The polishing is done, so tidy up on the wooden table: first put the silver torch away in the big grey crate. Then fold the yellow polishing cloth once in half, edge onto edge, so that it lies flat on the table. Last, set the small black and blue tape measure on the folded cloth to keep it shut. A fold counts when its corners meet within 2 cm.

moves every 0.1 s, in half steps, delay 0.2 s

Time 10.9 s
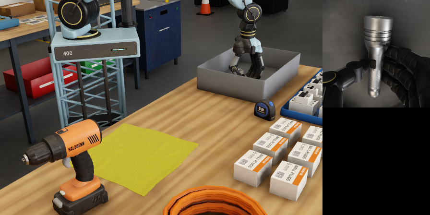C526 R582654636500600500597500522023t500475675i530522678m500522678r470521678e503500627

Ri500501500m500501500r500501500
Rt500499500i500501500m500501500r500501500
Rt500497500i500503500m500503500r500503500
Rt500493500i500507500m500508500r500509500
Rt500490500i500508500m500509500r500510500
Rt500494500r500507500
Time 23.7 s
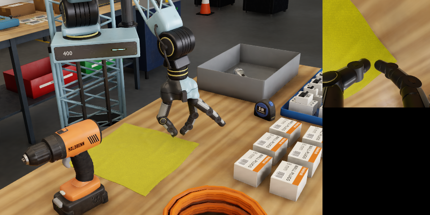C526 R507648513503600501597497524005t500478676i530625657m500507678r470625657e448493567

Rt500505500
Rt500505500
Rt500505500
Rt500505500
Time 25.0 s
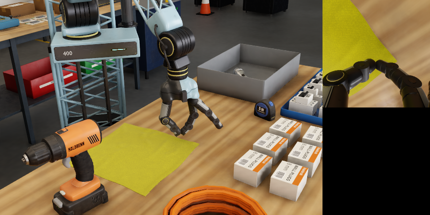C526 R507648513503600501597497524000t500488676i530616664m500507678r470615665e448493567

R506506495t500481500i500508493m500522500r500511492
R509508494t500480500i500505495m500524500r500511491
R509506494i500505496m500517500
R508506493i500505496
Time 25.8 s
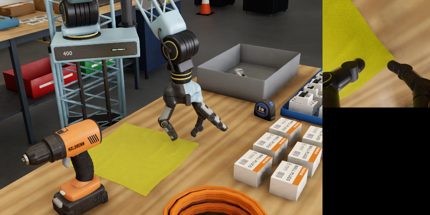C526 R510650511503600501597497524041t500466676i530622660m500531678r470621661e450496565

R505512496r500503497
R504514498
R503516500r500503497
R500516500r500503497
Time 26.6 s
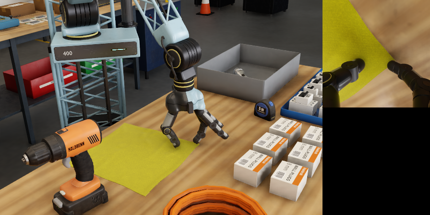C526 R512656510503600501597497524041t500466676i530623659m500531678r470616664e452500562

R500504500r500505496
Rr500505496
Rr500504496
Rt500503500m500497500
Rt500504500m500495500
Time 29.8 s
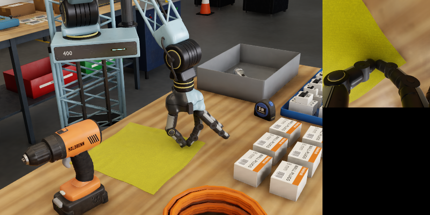C526 R511656510503600501597497524000t500489677i530623659m500508680r470620661e452500562

Rt500513494i500498502m500477489r500501499
Rt500520489i500494505m500467481r500497503
Rt500520489i500492507m500467480r500493505
Ri500491507r500493505
Ri500493505m500467481r500493505
Ri500495504r500492505
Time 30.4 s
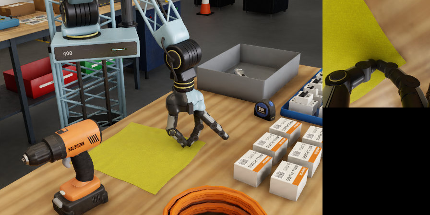C526 R512656510503600501597497524000t500491676i530617664m500507680r470616664e453500562

Ri500496502r500492505
Ri500497502r500493504
Rr500493504
hold
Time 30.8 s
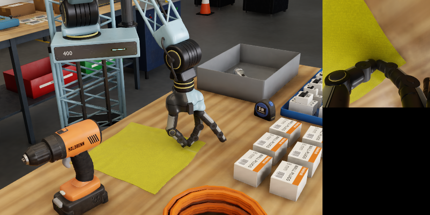C526 R512656510503600501597497524000t500490676i530609669m500507679r470607670e452500562

Rr500495502
Ri500504497
R499496502t500515492i500505496m500473485r500501499
R499482502t500498497m500495494r500514492
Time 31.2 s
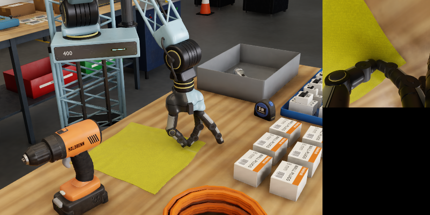C526 R512656510503600501597497524000t500490676i530605672m500507679r470599675e452500562

R502476501t500484499i500514490m500518498r500522486
R509482502499500502500t500478500i500520484m500525499r500522485
R514492501499500504500i500520484r500515489
R519496502499500504500t500487501i500513489
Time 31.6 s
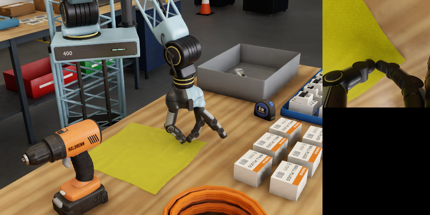C526 R512653511503600501597497524005t500484675i530609670m500513677r470614665e452499563

R516496502499500504500i500509492
R515496504499500504500i500505496
R515502504499500504500i500504496r500502498
R510512503i500502498
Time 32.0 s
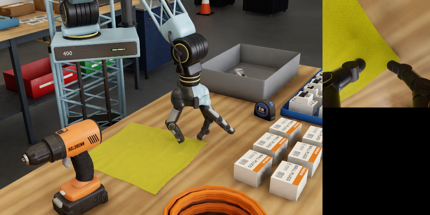C526 R515652511500600500597500524040t500467676i530623659m500531678r470623659e455499565

R504518501
R500518500
R500516500
R500514500
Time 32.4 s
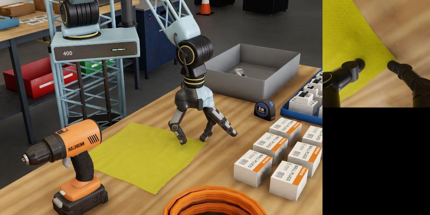C526 R517655511499600500597501524041t500467676i530625656m500531678r470623659e458501565

R500510500
R500506500
hold
Rm500501501
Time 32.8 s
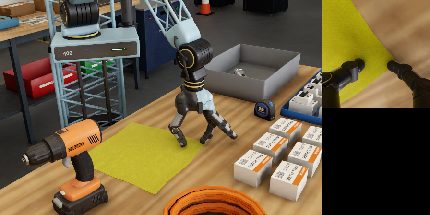C526 R517657512499600500597501524041t500467676i530625656m500531677r470623659e459502564

Rr500502498
Rt500504500m500498501
Rt500505500m500496501
Rt500505500
Rt500505500m500496500
Rt500505500m500495500
Rt500505500
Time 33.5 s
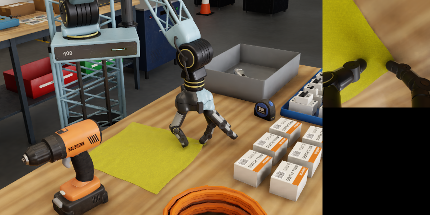C526 R517656512499600500597501524034t500470676i530625656m500528678r470622660e459502564

Rt500505500m500496500
Rt500505500m500496500
Rt500505500m500496501
Rt500505500
R500506500500500500500t500505500m500496500
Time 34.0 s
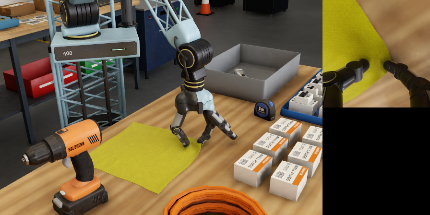C526 R517657511499600500597501524024t500475676i530625656m500523677r470622660e459502564

Rt500505500m500495500
Rt500505500
R499506502t500505500m500496500
Rt500505500m500496500
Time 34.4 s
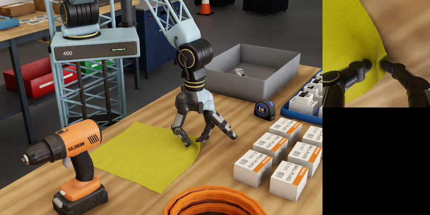C526 R517657511499600499597501523014t500480676i530625656m500518678r470622660e459502564

Rt500504500
Rt500504500m500496500
Rt500504500
Rt500504500m500496500
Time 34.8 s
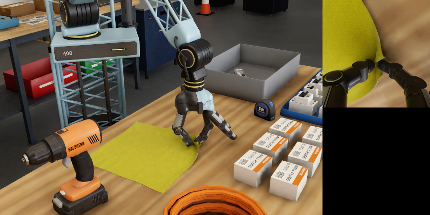C526 R517657511498600499597502523002t500487675i530625656m500512677r470622660e459502564

Rt500504500
Rt500499500m500496500
Rm500495500
Rt500501500m500499500
Rt500509497i500496504m500489495r500501499
Rt500516493i500493506m500479489r500497502
Rt500520491i500493506m500472485r500493505
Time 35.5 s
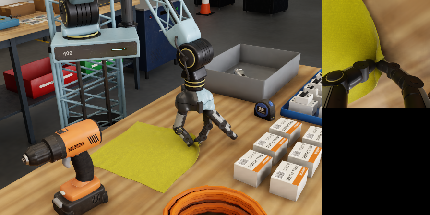C526 R517656512499600499597502523000t500487676i530625656m500510678r470622660e459502564

Ri500492506r500492506
Ri500492506r500495504
Ri500492506r500498501
Rt500519491i500492505
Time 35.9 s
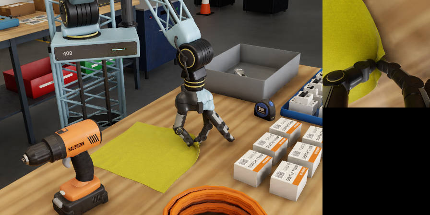C526 R517656511498600499597502523000t500488676i530618663m500510678r470611668e459502564

Ri500492505r500499500
Ri500492505
Ri500492505
Ri500492504
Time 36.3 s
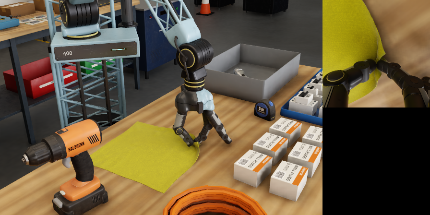C526 R517656511498600499597502523000t500488676i530608670m500510678r470604673e459502564

Ri500495502
Ri500497501
Ri500496502
hold
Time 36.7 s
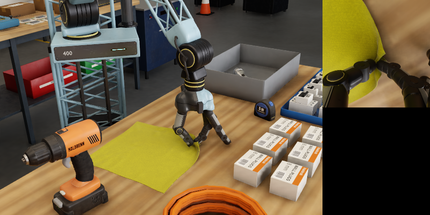C526 R517656511498600499597502523000t500488676i530598675m500510678r470601674e459502564

hold
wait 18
R495496504
R491486506
R486470509
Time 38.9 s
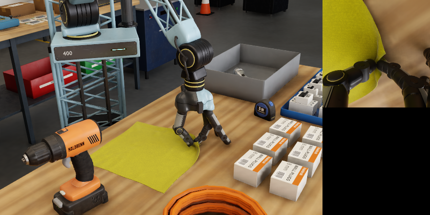C526 R517656512498600499597502523000t500488676i530595677m500510678r470601674e459502564

R482460511
R482462511
R487474508
R495488504
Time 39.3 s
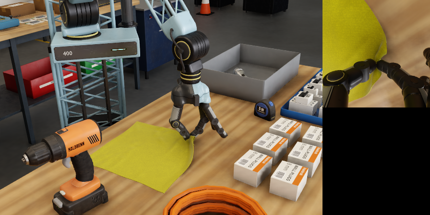C526 R514650513499600499597501524000t500488676i530595677m500510678r470601674e456498567

hold
R500498500
hold
hold
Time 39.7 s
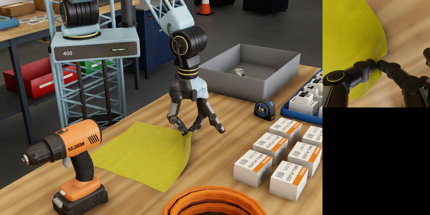C526 R513648514499600500597501524000t500488676i530595677m500510678r470601674e454495568

hold
hold
hold
hold
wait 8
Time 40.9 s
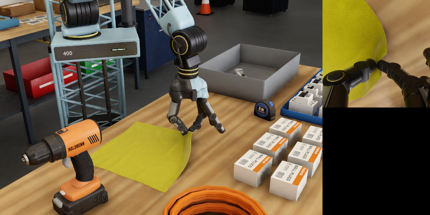C526 R513648514499600500597502524000t500488676i530595677m500510678r470601674e454495568

hold
hold
hold
hold
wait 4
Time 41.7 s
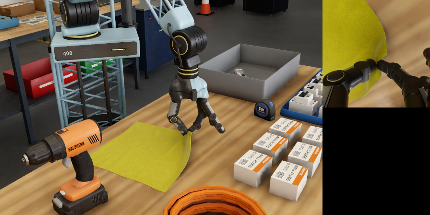C526 R513648514499600500597502524000t500488676i530595677m500510678r470601674e454495568

hold
hold
hold
hold
hold
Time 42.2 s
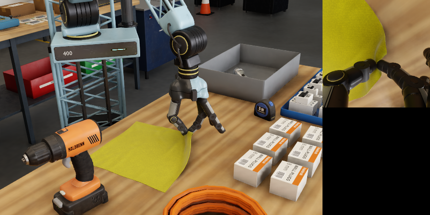C526 R513648514499600500597502524000t500488676i530595677m500511678r470601674e454495568

hold
hold
hold
hold
hold
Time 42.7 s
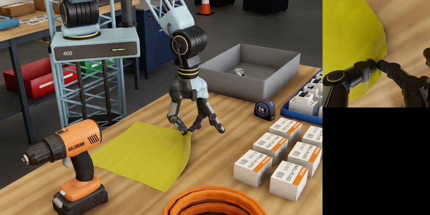C526 R513648514499600500597502524000t500488676i530595677m500511678r470601674e454495568

hold
Rt500519491
hold
hold
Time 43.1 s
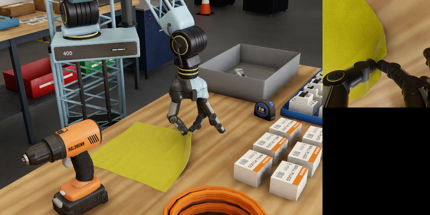C526 R513648514499600500597502524000t500488676i530595677m500511678r470601674e454495568

hold
hold
hold
hold
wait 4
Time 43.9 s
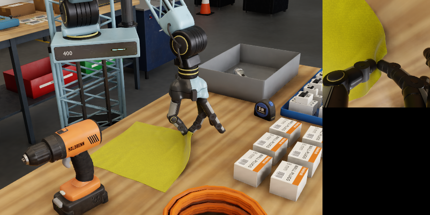C526 R513648514499600500597502524000t500488676i530595677m500511678r470601674e454495568

hold
hold
hold
hold
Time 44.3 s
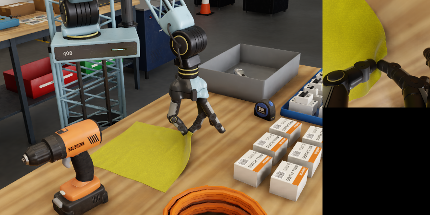C526 R513648514499600500597502524000t500488676i530595677m500511678r470601674e454495568

hold
hold
hold
hold
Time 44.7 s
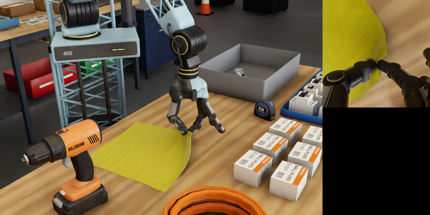C526 R513648514499600500597502524000t500488676i530595677m500511678r470601674e454495568

hold
hold
hold
hold
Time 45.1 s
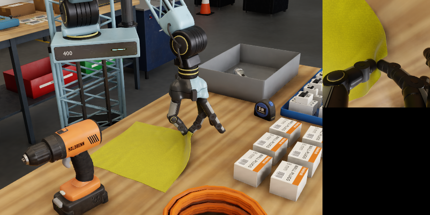C526 R513648514499600500597502524000t500488676i530595677m500511678r470601674e454495568

hold
hold
hold
hold
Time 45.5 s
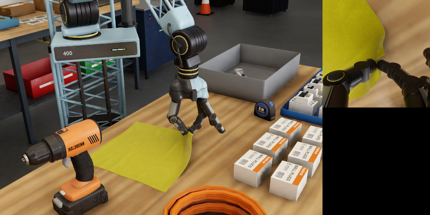C526 R513648514499600500597502524000t500488676i530595677m500511678r470601674e454495568

hold
hold
hold
hold
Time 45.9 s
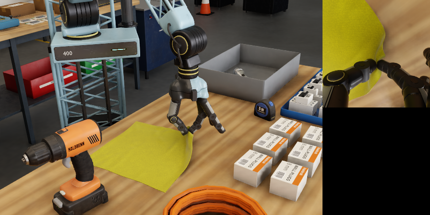C526 R513648514499600500597502524000t500488676i530595677m500511678r470601674e454495568

hold
hold
hold
hold
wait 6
